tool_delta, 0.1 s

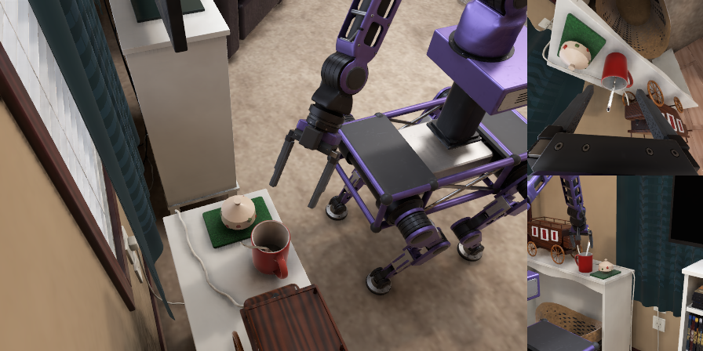R 62 661 517, -35 80 -49, 81 0 -59, 80. Camera 825, 0 76 64, 100 0 0

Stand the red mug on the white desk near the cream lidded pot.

R498500484500500500500
